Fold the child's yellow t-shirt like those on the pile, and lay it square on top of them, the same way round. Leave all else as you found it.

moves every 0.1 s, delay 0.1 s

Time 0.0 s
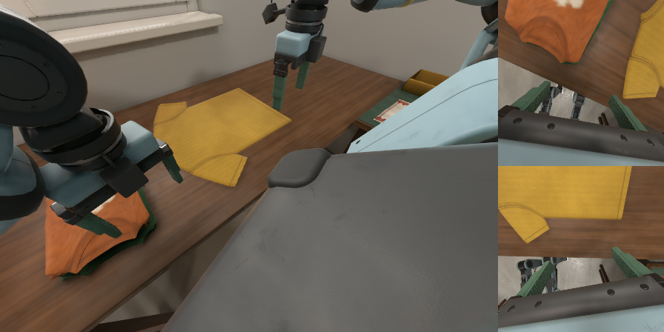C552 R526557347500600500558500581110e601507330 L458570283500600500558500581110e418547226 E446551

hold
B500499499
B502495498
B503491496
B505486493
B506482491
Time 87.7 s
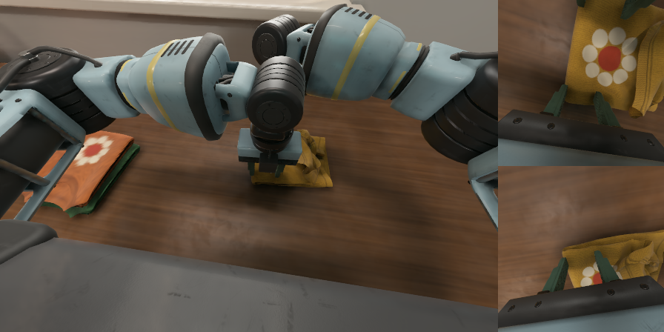C557 R514592334500600493600499491050e573535288 L511592302501600507600500491050e434541307 E508557

R500506500 L501506500
L501502500500500500500
hold
hold
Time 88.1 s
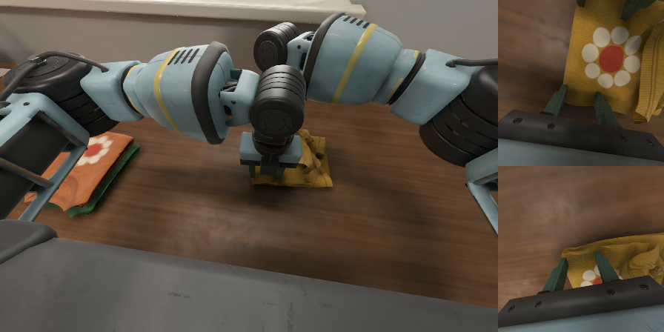C557 R514594334499600493600500491050e573537288 L511594302500600507600500492050e435542307 E508557

hold
R500501500 L500501500
R500502500 L500502500
R500503500 L500503500
R500503500 L500503500
R500503499 L500503500
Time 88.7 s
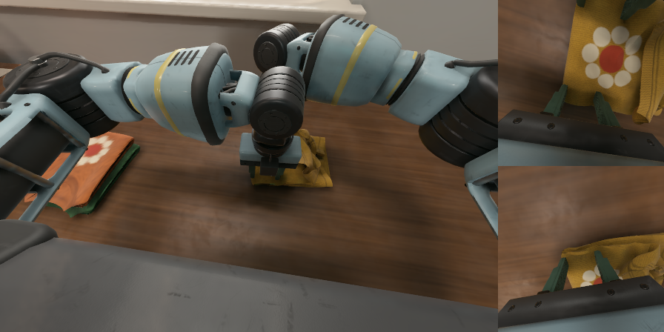C557 R514595334499600493600500492050e573537288 L511595302500600507600500492050e434543307 E508557

L500503500
R500503500
L499503500
R500503500
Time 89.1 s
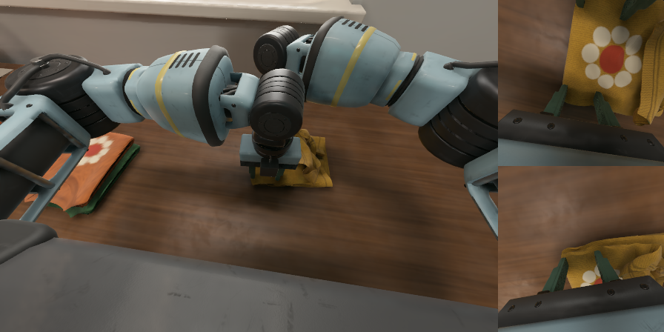C557 R514595334499600493600500492050e573537288 L511595302500600507600500492050e434543307 E508557

R501503500
R501504500 L500503501
hold
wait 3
R500503500500500500493 L500503500500500500494
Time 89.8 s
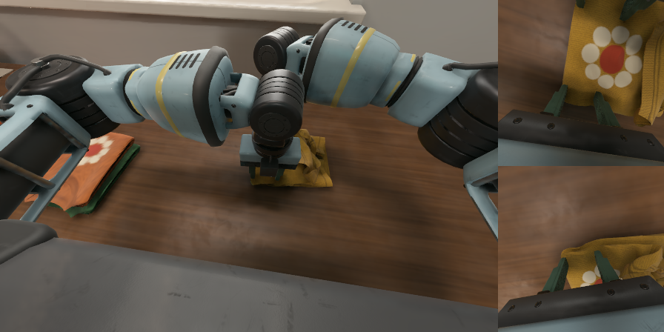C557 R514595334499600494600500492050e574538288 L511595302501600507600500492050e434543307 E508557

R502504500 L501503500
R503504500500500500494 L502503500500500500493
R504504500 L503503500
R504504500499500500494 L503504500499500500494
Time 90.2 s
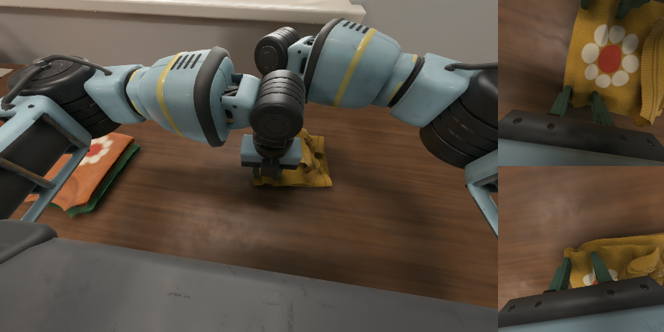C557 R515595334499600494600500492038e574538288 L512595302501600507600500492038e435544307 E508557

R504504500 L503504500
R504504500500500500493 L503503500500500501493
R505504500 L504503500
R505504500500500500494 L503504500500500500494
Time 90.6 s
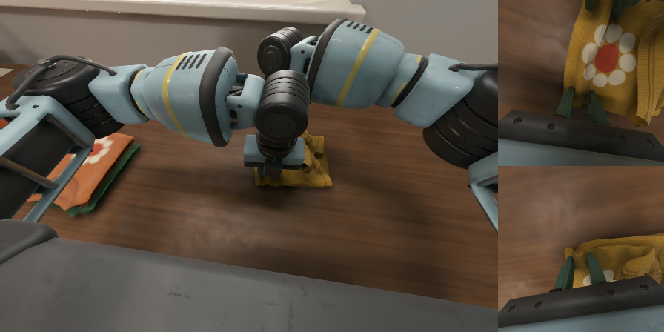C557 R516595334499600494600500492025e575538288 L513595302500600507600500492026e436544307 E508557

R504504500 L503504500
R504504500499500500492 L503503500500500500491
R505504500 L504503500
R505505500500501499494 L503504500499500500495
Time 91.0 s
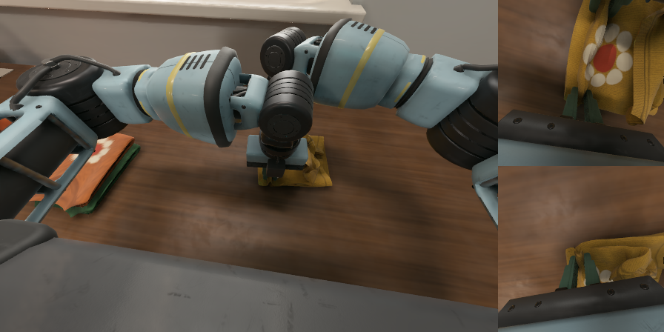C557 R517595334499600494600501492014e577538288 L515595302501600507600500492013e438544307 E508557

L502504500
R502504501499500500495
R502504501499500500495
L501503500
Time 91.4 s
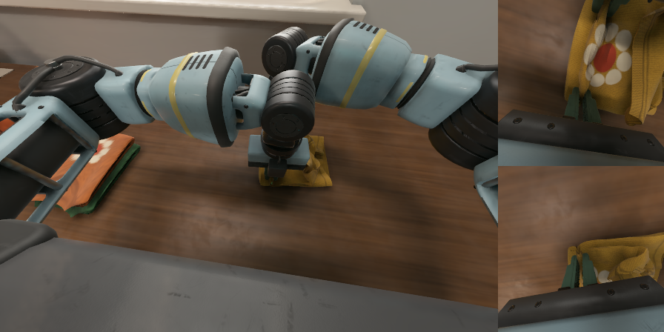C557 R518595334499600493600501492008e577538288 L515595302501600507600500492009e438544307 E508557

hold
R502505501
hold
R502504501
L500504501
hold
hold
hold
hold
hold
hold
R502505501
hold
R502504501
hold
hold
hold
hold
R502505501
hold
R502504501
hold
hold
hold
hold
R502505501 L501503500
hold
L500504500
R502504501
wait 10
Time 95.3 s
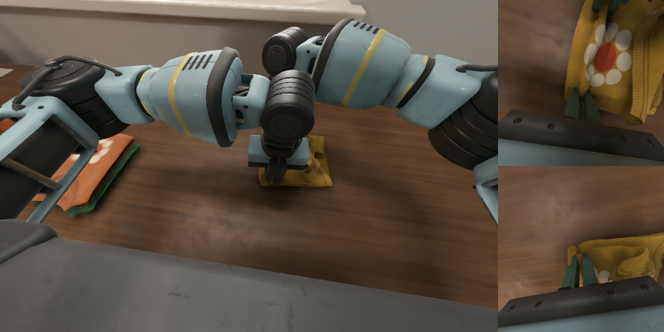C557 R518595334499600493600501492008e577538288 L515595301501600507600500492009e438544307 E508557

hold
R502505501
hold
R502504501
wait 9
R503501500500500499500 L502500500
R505497500 L503495500500499501500
R506494501500500499500 L504492500
R505491501 L505490500
R504489500 L505488500
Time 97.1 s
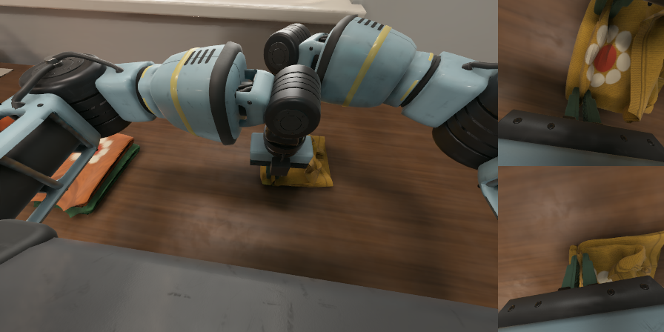C557 R520593334500600493600499492008e578536287 L516593301500600507600501493008e440542306 E508557

R505487499499500500500 L505487500501500500500
R506485499 L506486500
R507485499 L508486499
R508485499 L509485499
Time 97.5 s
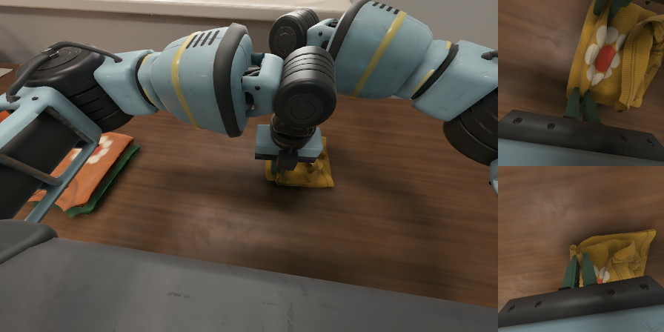C557 R522588333500600492600500492008e580534287 L519587301500600508600501493008e442539306 E508557

R508484500 L509484500
R508483500 L509483500
R509484499 L509484500
R511483499499501500500e507487496 L509483499501501500500
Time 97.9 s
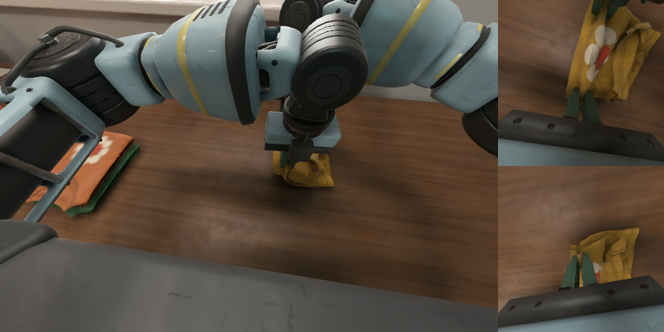C557 R526580333500600492600499492008e583530285 L523579301500600508600501493008e448535306 E508557

R511481499e505487497 L510481498
R509480499 L509480498
R508480500500501500500 L508480498500501500500e508483496
R507478500500502500500 L506478499500502499500e505479496
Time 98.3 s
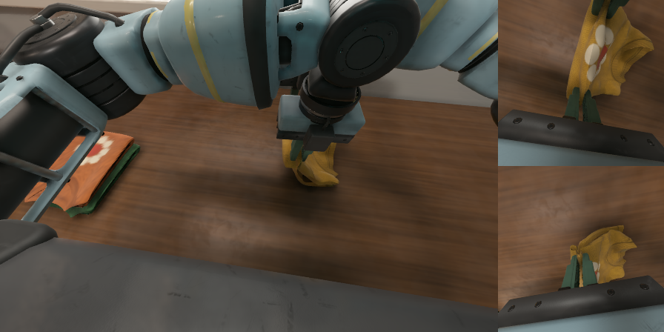C557 R530573333500600491600499492008e585526284 L527572300500600508600501492008e451531305 E508557

R506477499500503500500 L505476499500502499500e502475496
R508476498500504499500 L503474499500504500500e502479495
R508473498500505500500 L501472500500506500500e503482495
R507475498500507500500 L499475500500507500500e499485496
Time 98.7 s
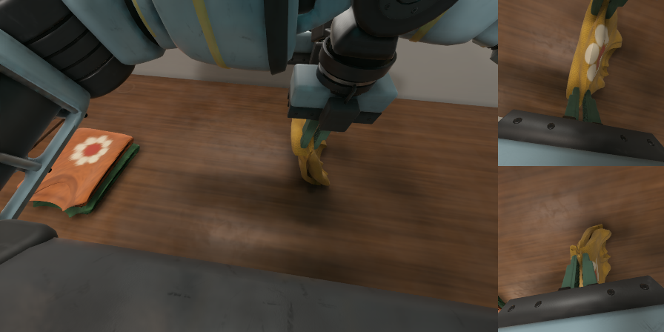C557 R533562332500600491599499487008e586521283 L529562300501600508599500487008e453521302 E508557

R506478499500509500500 L496479500500508500500e497484496
R505478500500509500500 L495480501500509500500e495481495
R505481499500510500500 L494482501500509500500e493485496
R504484499500512499500 L492484502500511500500
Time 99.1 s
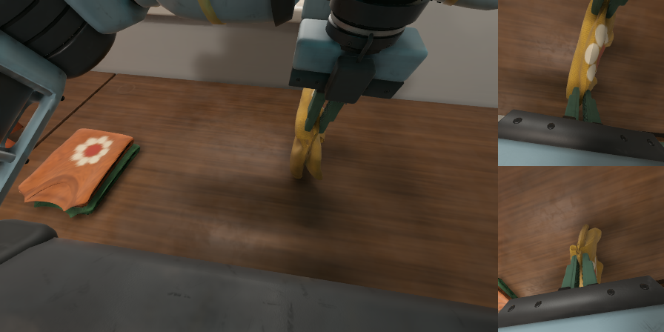C557 R536552332498600492597500476008e587516281 L528551300502600508597500475008e452513300 E508557

R503485499500514500500 L489486503500514500500
R501488497500515500500 L486488503499515500500
R501488496500517500500 L484489504499516500500
R500490495500517500500 L484490505500517500500
